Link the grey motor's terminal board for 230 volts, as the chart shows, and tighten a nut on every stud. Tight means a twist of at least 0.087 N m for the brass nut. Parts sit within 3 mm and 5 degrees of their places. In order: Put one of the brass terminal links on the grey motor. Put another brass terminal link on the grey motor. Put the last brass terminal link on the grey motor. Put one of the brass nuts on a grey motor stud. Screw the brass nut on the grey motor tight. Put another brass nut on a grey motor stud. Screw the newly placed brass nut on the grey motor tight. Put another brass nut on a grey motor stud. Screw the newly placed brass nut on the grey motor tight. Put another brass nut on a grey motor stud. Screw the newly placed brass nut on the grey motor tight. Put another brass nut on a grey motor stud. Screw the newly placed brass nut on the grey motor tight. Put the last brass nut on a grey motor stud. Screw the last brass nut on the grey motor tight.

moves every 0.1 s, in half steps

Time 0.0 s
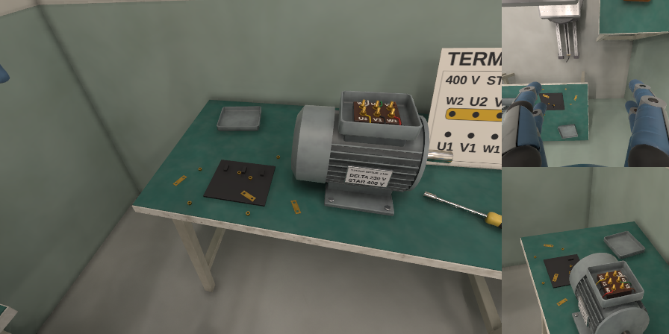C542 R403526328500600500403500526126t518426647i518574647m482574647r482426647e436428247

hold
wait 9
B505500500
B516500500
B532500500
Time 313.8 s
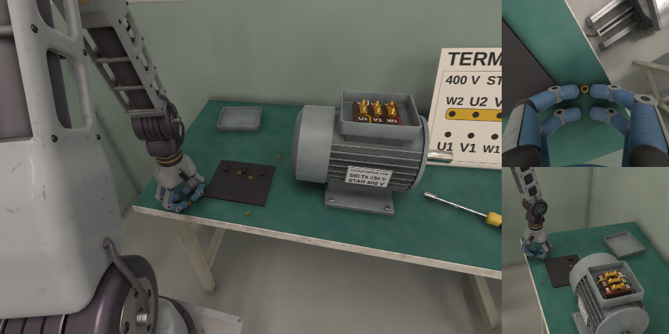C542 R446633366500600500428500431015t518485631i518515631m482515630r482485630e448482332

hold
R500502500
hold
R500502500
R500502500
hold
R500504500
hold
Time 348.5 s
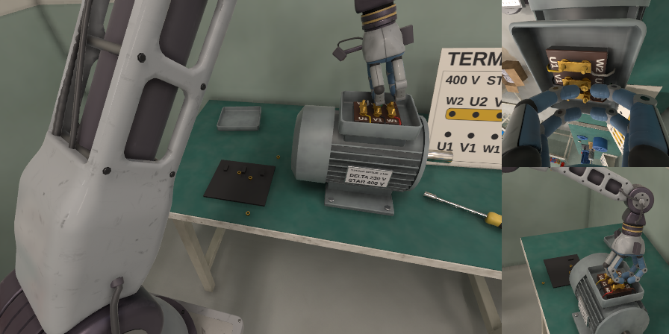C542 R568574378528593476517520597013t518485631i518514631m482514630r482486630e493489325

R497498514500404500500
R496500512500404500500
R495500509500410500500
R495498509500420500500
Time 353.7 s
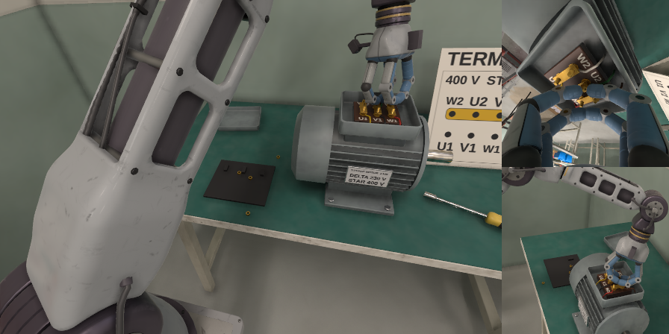C542 R566575375504593464579520558005t518489630i518510631m482506630r482494630e501496329

R495504497500536500500
R495504497500536500500
R495504497499536502500
R495504497499534502500
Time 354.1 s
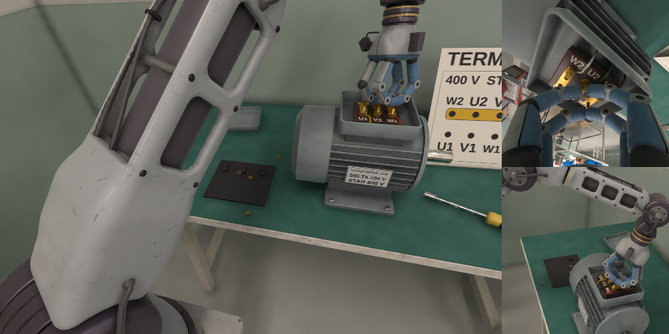C542 R565575374493593464592520535005t518489630i518510631m482506630r482494630e504499330

R495504497500528500500
R496504498500518500500
hold
hold
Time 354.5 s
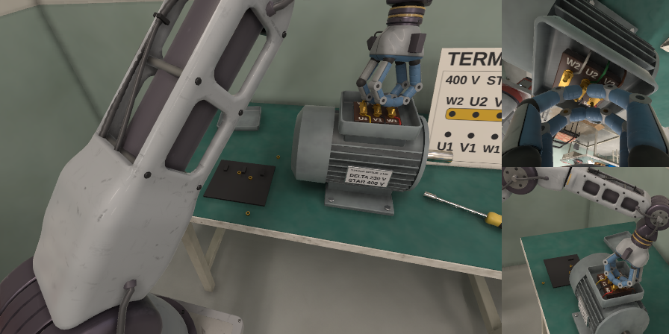C542 R565575374488593465596520521005t518489630i518510631m482506630r482494630e506500330

R500500500
hold
hold
hold
R500500500
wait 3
Ri500493496m500497498
Rt500501499i500497498m500498499r500502499
Rt500499500i500501500m500500501r500499500
Rm500501500
Rt500499500r500499500
Rt500498500i500502500m500501499
Rt500497500i500503500m500502500r500498500
Rt500497500i500504500m500506500r500495500
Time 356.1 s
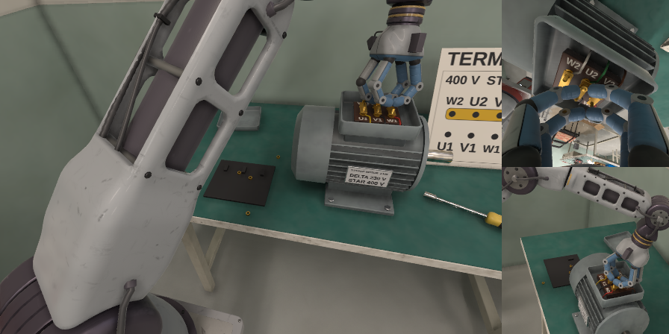C542 R565575374488593465596520522010t518486631i518512631m482509630r482492630e506500330

Rt500499500r500494501
Rm500505501
hold
R500498500500496500500r500498500
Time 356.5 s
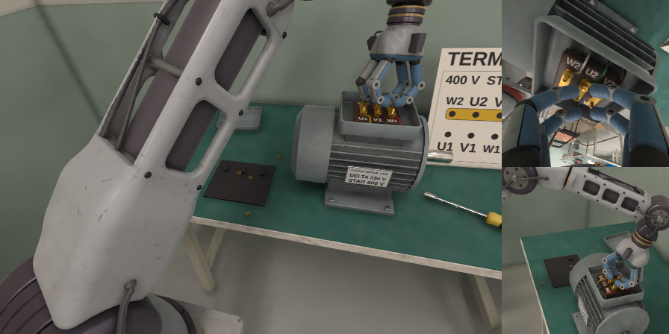C542 R565575374488593465595520522013t518485631i518514631m482514630r482487631e506500330

R500496500500490500500
R502496501500468500500
R504498505500444500500
R507498508501424498500
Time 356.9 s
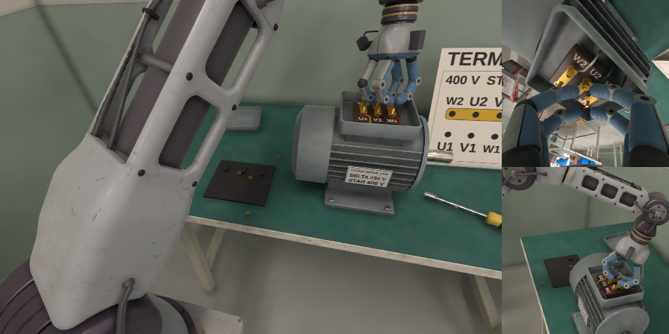C542 R566574374499593463585520549013t518485631i518514631m482514631r482486631e503498330

R508500511501412498500
R507500513498406499500
R504498514498402499500
R502498513500402500500
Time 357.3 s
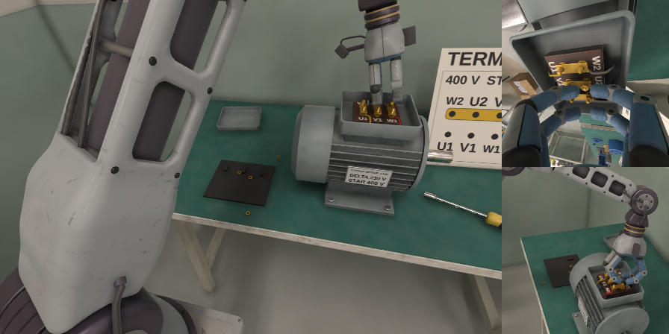C542 R568574377524593471532520592013t518485631i518514631m482514631r482485631e495491327

R501498512500404500500
R500500513500404500500
R496498512500404500500
R495498509501410498500
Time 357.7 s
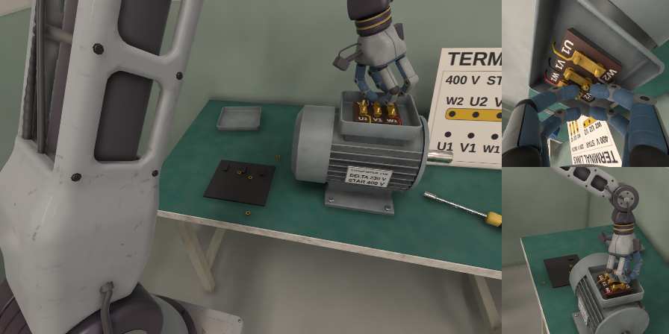C542 R568574380537593493464521591013t518485631i518514631m482514631r482485631e488482319

R494498508501420498500
R494504506500444500500
R498508504500468500500
R499506502500486500500
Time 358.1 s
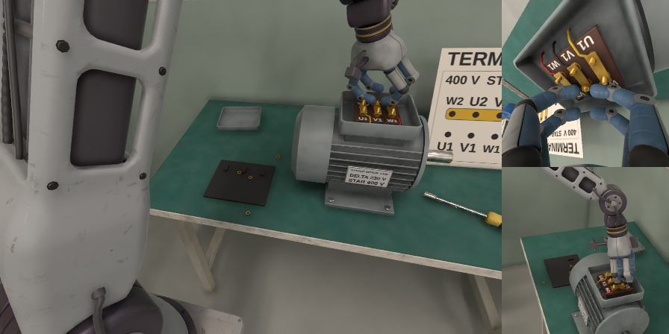C542 R567575382537593507434521572013t518485631i518514631m482514631r482485631e485479313

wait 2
Rt500501500i500499500m500499500r500501500
Rt500505500i500496500m500496500r500504500
Rt500505500i500495500m500495500r500505500
Rt500505500i500495500m500495500r500505500
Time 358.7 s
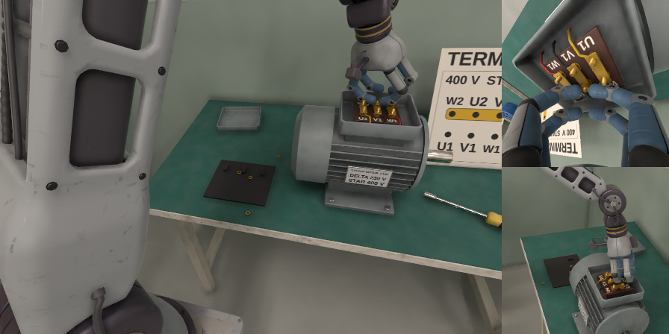C542 R567575382537593507434521572007t518489631i518512631m482512631r482488631e485479313

Rt500504500i500499500m500495500r500505500
Rt500499500i500500499m500495500r500505500
Rm500495500r500505500
Rt500501498i500495497m500498498r500502498
